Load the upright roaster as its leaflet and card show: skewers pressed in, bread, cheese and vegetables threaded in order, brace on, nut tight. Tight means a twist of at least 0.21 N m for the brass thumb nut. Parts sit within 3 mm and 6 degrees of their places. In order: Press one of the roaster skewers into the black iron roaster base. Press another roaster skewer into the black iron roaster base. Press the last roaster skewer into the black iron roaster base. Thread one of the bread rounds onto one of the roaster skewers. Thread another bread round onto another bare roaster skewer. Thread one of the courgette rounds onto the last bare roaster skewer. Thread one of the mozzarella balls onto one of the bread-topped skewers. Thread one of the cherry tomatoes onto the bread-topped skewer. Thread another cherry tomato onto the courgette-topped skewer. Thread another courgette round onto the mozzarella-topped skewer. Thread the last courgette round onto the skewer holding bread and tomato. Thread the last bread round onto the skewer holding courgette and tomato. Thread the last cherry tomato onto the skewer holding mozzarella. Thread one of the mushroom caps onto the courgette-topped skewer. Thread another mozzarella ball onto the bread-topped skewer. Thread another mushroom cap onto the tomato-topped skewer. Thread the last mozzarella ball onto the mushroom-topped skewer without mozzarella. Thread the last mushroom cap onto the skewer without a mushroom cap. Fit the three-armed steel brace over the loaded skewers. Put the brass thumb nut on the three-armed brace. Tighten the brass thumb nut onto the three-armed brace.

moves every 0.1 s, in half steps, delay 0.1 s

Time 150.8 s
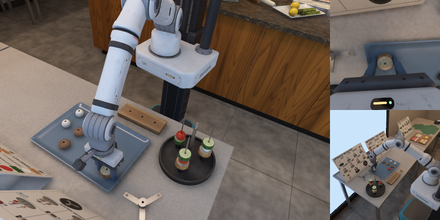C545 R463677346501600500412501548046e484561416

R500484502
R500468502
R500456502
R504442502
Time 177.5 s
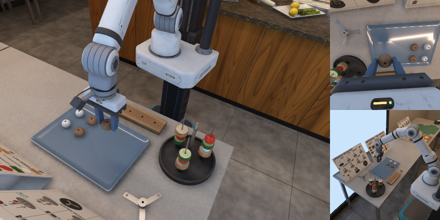C545 R468635363500600500412500547042e491530440

R587450485
R587454483
R589462481
R591470481
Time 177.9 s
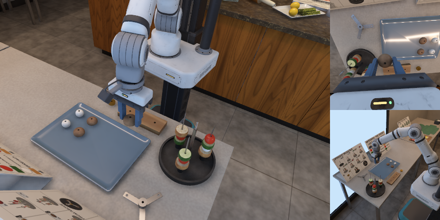C545 R484627361500600500412500548042e498527442

R595484484
R599496484
R599502482
R595504480
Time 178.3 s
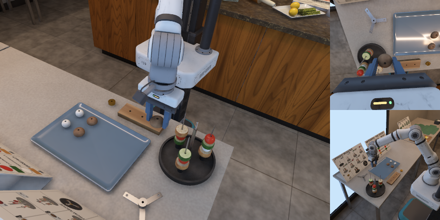C545 R504624357500600500412500547042e506526442

R583506482
R572506485
R558506487
R546508490
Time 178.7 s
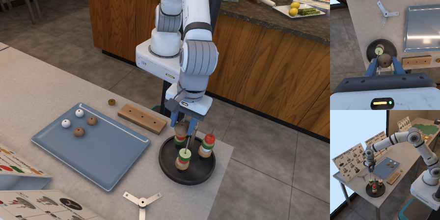C545 R522625354500600500412500547042e515529438

R529512492
R512516498
R504514501
hold
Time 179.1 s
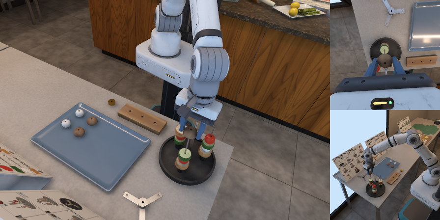C545 R526628353500600500412500548042e517531437

hold
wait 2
R500500498
R501502496
R501506496
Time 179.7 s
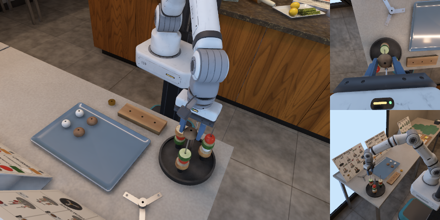C545 R526628352500600500412500547042e517531436

R500510498
R500514500
R500514502
R500514502
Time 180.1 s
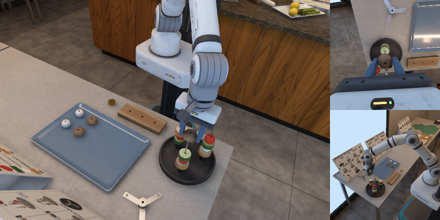C545 R526631352500600500412500547042e517532435

R500512500
R500510500
R502506500
hold
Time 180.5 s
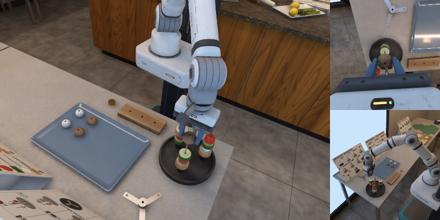C545 R526633352500600500412500547042e517533435

hold
hold
R500504500
R502510500
R502518500
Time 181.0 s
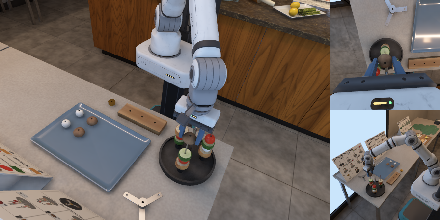C545 R526634352500600500412500547042e517533434

R502522500
R500534500
R500544498
R500548498
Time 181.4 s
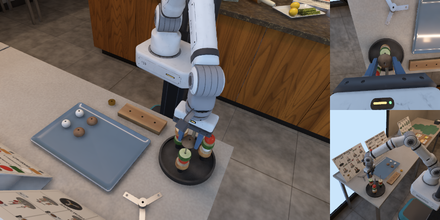C545 R526641352500600500412500547042e518535432

R502544500
R502536500
R502530502
R502520500
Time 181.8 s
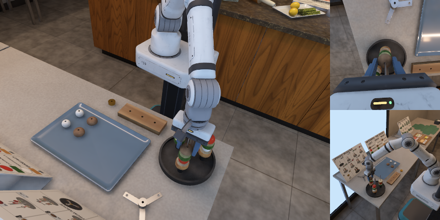C545 R526648352500600500412500547042e518538429

R502514500
hold
hold
R502500500
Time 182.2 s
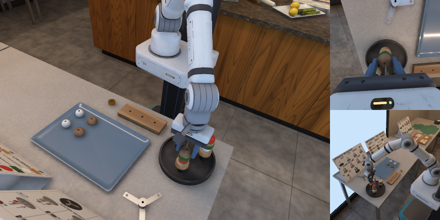C545 R526651352500600500412500547042e518539428

hold
R502500500500500500514
R502500500500500500513
hold
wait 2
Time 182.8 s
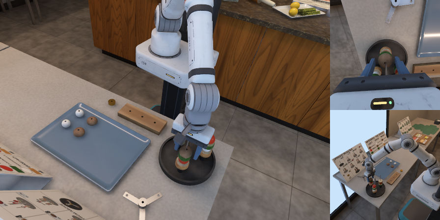C545 R527651352500600500412500547055e518539428

hold
R500492500
R500482500
R500468500
R500458502
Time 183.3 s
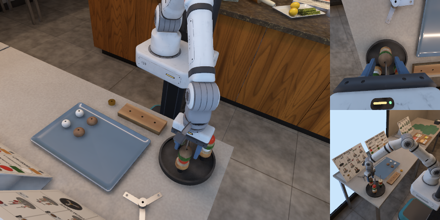C545 R526648352500600500412500547055e518538429

R500444500
R500432500
R498416498
R490412503500500500496
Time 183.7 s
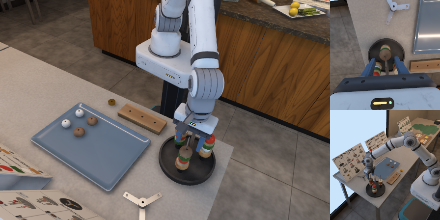C545 R526636352500600500412500547055e517533434

R462432515
R434462530
R413486537502500500496
R406498539500500500496
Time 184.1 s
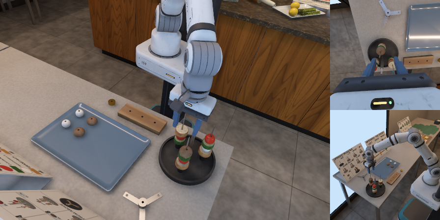C545 R519625355500600500412500548051e514528440

R404504538500500500496
R407508537
R411516535
R415526536
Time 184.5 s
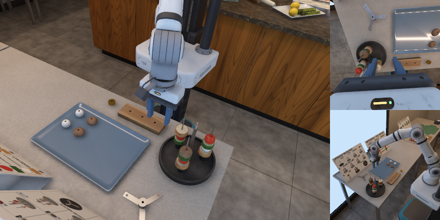C545 R497625363501600500412501548045e504524446

R415532536
R413536537
R413540537
R411542537
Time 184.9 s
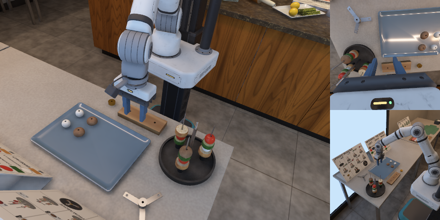C545 R482631370501600500412501547045e498523447

R411544535
R411546533
R413544533
R417540534
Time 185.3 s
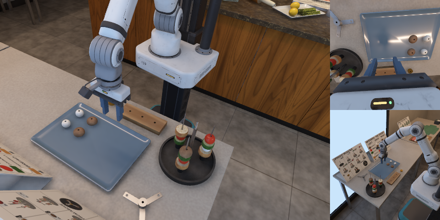C545 R461642377501600500412501548045e487527446

R419540534
R419542532
R415544532
R415542532
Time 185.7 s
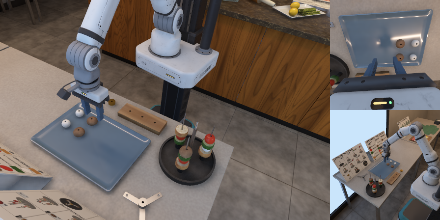C545 R444650384501600500412501547045e477531445

R415538534
R415538534
R415544536
R419550532
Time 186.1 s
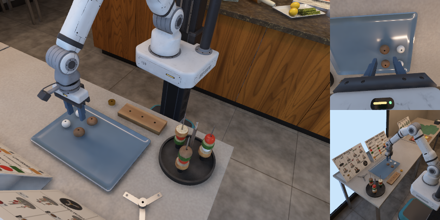C545 R426659391501600500412501547045e465537445

R440558527
R465562518
R487558510
R496548503
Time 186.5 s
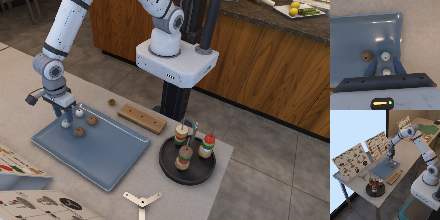C545 R415671395501600500412501547045e457545442

R500532500
R504520499
R502508498
hold
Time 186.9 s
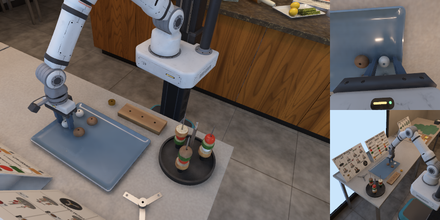C545 R415677395501600500412500547045e456548441

hold
hold
hold
R502498500500500500496
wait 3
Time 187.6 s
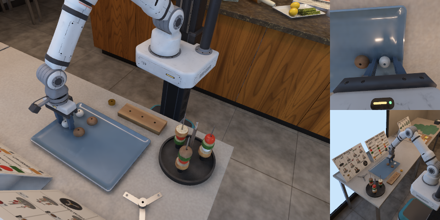C545 R416677395500600500412500548041e456548441

R500500500500500500496
hold
R500500500500500500496
hold
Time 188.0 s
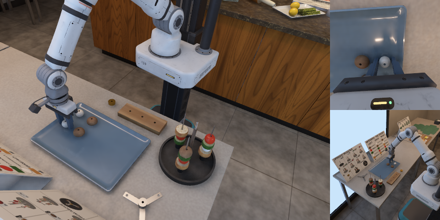C545 R416677395500600500412500548034e456548441

R500500500500500500496
hold
R500498500500500500496
hold
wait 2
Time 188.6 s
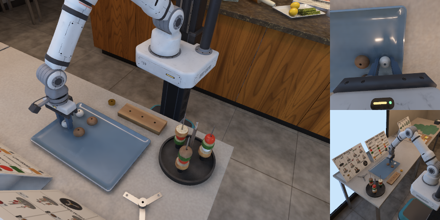C545 R416677395500600500412500547031e456548441

R500500500
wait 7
R500492500
R500482500
R502468500
R504456501
R510442499
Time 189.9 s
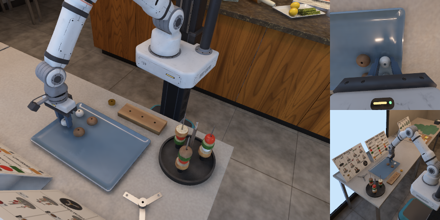C545 R416673395500600500412500548031e458544443

R519434496
R543434491
R570442489
R588452487
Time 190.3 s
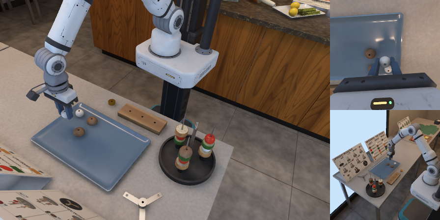C545 R420661394500600500412500547031e463538446

R594458488
R592462488
R589462485
R589460485
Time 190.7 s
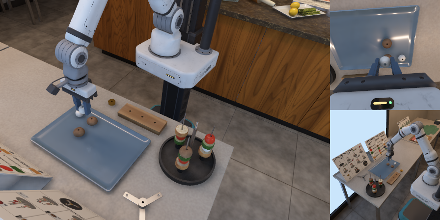C545 R439652392500600500412500548031e475529448

R591460485
R593460486
R591460483
R591460481
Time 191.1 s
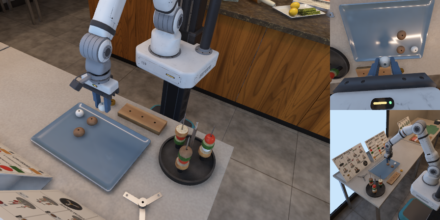C545 R457644389500600500412500548031e486523452

R590460477
R590460477
R589460479
R591460483
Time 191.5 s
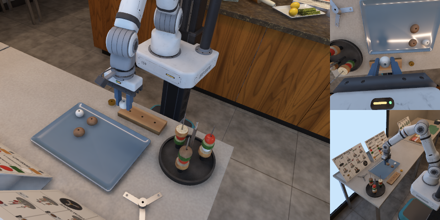C545 R478635385500600500412500548031e498518455

R593458484
R595460486
R596464488
R597476486
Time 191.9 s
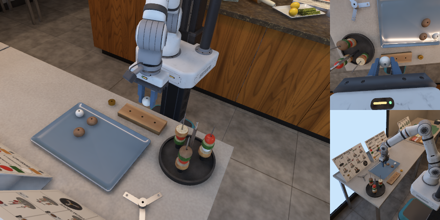C545 R498626382500600500412500548031e506516459

R595488484
R589500483
R578508488
R562510492
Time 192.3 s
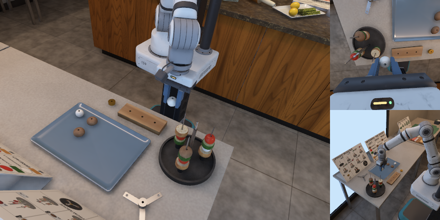C545 R515624379500600500412500548031e512517458

R545512494
R527514495
R514516498
hold
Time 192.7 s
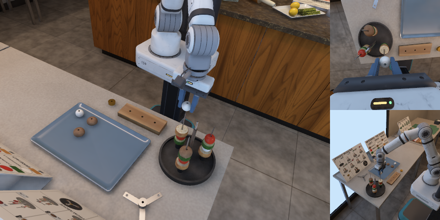C545 R525627378500600500412500547031e515518455

hold
hold
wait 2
R498502500
R496504499
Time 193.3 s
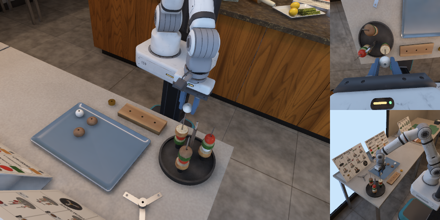C545 R525628378500600500412500547031e516518454

R494508497
R496508498
R498510500
R500512502
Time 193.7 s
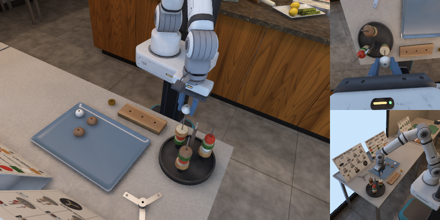C545 R524630377500600500412500547031e516519453

R500514500
R500512498
R502510500
R500506500
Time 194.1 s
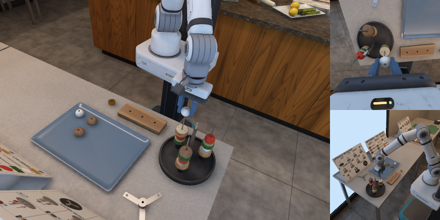C545 R525632377500600500412500547031e516520452

R500502500
hold
hold
R500504502
R500512502
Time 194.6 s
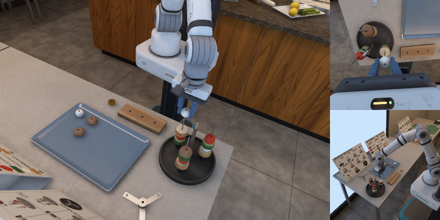C545 R525633377500600500412500547031e516520452

R500522502
R500530500
R500540502
R500548502
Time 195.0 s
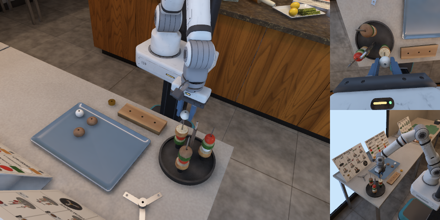C545 R525638377500600500412500547031e516522449

R500544500
R500536500
R500526500
R502518500
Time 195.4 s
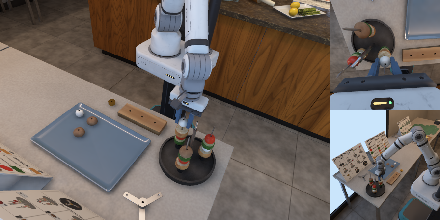C545 R525647378500600500412500548031e517525444

hold
hold
hold
R500500500500500500514
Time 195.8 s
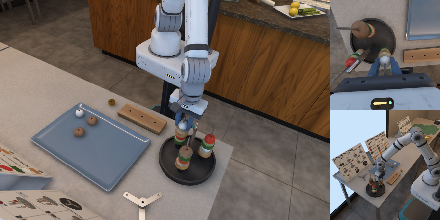C545 R525648378500600500412500547031e517525444

R500500500500500500512
hold
hold
hold
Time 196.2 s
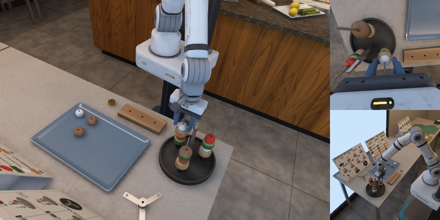C545 R525648377500600500412500547043e517525444

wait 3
R500492500
R500480500
R500466500
R500456500
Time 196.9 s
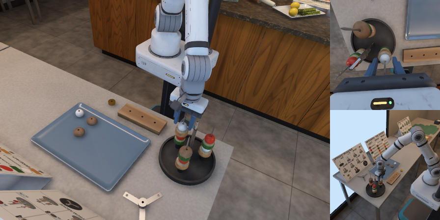C545 R525645377500600500412500547043e517524446

R500440502
R498428502
R486420502
R466426502500500500511
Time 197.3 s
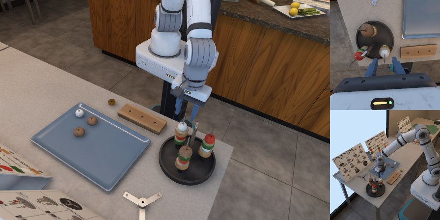C545 R524631378500600500412500547043e515519453

R433456506
R404490510
R394516511
R398526511
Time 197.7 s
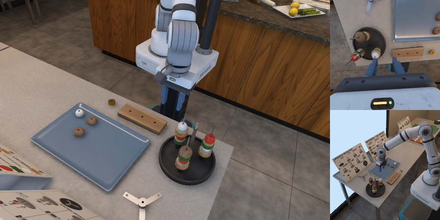C545 R509626379501600500412501547043e511517457

R406534512
R407542514
R408546512
R410548513
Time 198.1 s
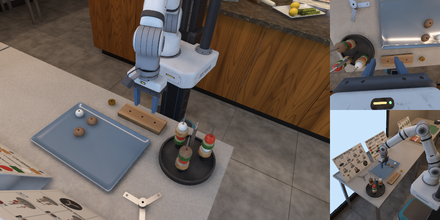C545 R487635381501600500412501547054e501519454

R412548513
R410548513
R408546510
R406546512
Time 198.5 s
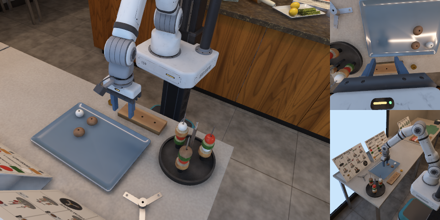C545 R468644384501600500412501547054e491524449

R408546510
R408548508
R406546508
R406546510
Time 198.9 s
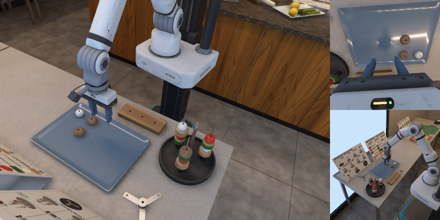C545 R451653385501600500412501547054e483528445

R410546513
R420550512
R441558507
R463562503
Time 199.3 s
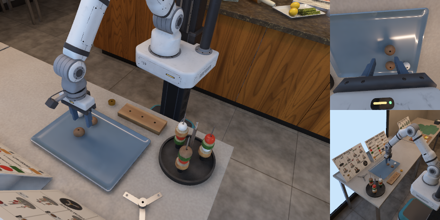C545 R433665387501600500412501547054e468539440

R484560502
R494550501
R500536500
R500524498
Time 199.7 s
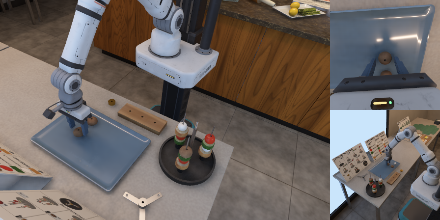C545 R430675387501600500412501547054e465545437

hold
hold
hold
hold
hold
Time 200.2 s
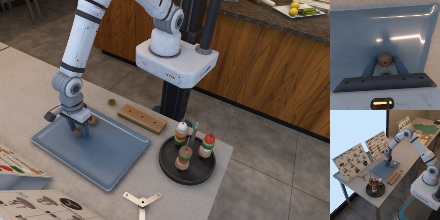C545 R430677387500600500412500547054e464547436

R500500500500500500496
R498500500
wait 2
R500500500500502500496
hold
